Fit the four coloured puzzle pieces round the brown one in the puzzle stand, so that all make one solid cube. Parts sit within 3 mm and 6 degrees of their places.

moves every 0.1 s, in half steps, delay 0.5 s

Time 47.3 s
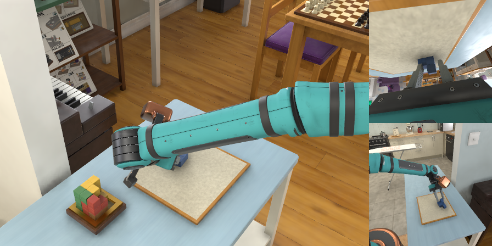C539 R495693452534570562412500548037

R504486500
R503474499
R503458499
R502452501
R502456501
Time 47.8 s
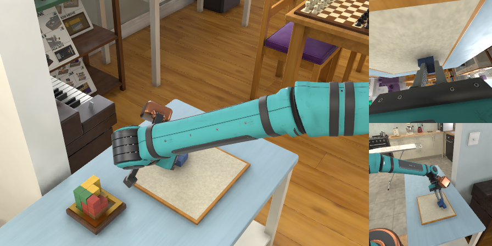C539 R495693452534570562412500548020

R502468501
hold
hold
hold
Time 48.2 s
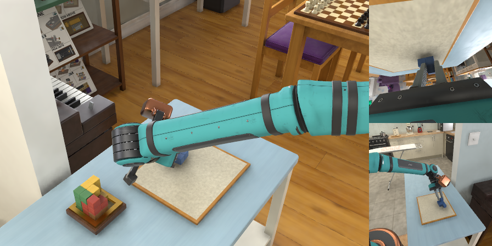C539 R495689452534570562412500548020

hold
R500486496496492503500
R497472488491480505500
R493444472480460508500
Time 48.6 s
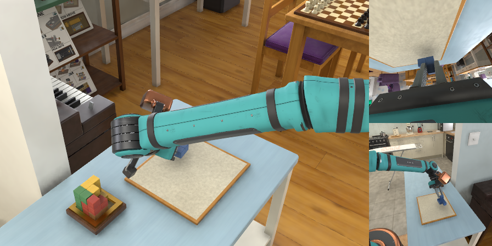C539 R495685452534571562412500548020

R489420457471440510500
R486404447462424511500
R484400437454412509500
R481416433450406503500
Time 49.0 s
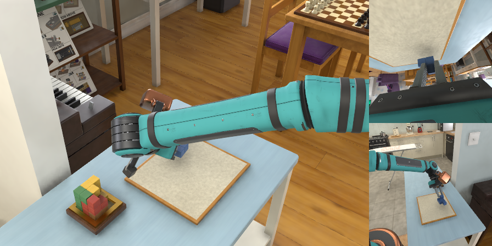C539 R494683451532572562411500545020

R480438431448404497500
R478464430449402491500
R478482430450402485500
R477492432453402478500
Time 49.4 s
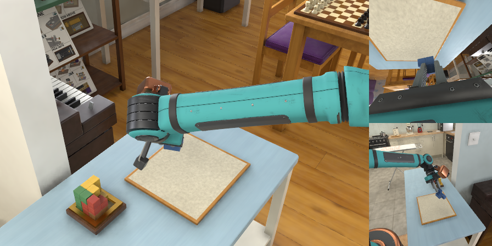C539 R492671444507584554401502511020

R475496435456402472500
R474498439461402466500
R471498440465402461500
R467498444470402455500
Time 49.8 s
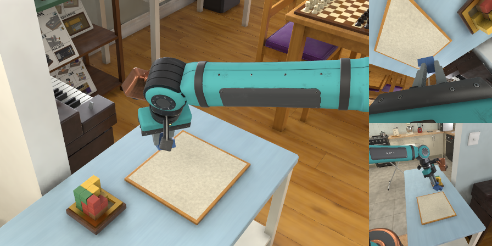C539 R489663433490595528409502459020

R461498448477402451500
R455498454485404448500
R450496461490404447500
R446496465499404446500
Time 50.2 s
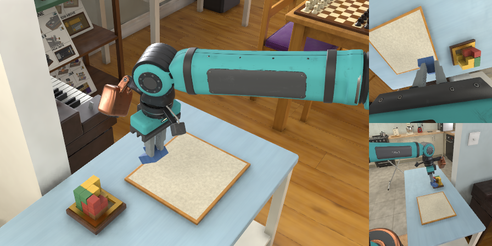C539 R485663423499600504443502418020

R439494469506404445500
R433492473514404447500
R429490477520404450500
R426490483523408456500
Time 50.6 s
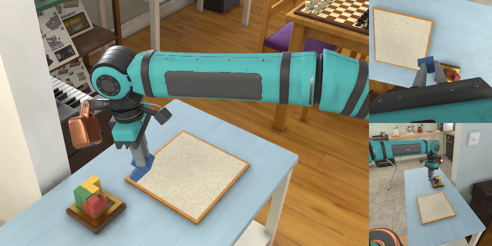C539 R479663416525597500493502400020

R429490486527416462500
R442490488524434472500
R458492491518452482500
R476494495511472490500
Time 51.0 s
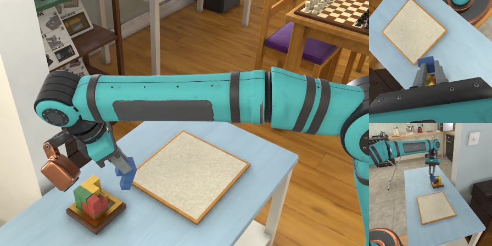C539 R468662411545586525545502411020

hold
hold
hold
hold
